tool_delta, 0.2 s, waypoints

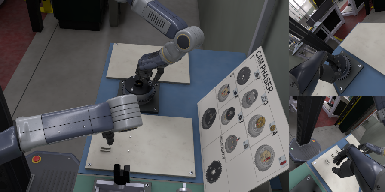R -65 688 560, 1 100 0, -28 0 96, 10, tips 15 35 125, 23 59 125, 6 60 125, -10 40 66, -21 39 60. L 52 722 844, 0 100 0, 93 0 -37, 11, tips 15 -33 124, 24 -59 125, 6 -59 125, -10 -43 56, -22 -41 51. Base. Camera 802, 3 69 73, 100 -4 0

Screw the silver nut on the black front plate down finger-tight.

R500500500500500500501t500501500i500500500m500500500r500500500l500500500 L500500501500500477502t500500500i500498500m500498500r500502506l500501504 B500500500
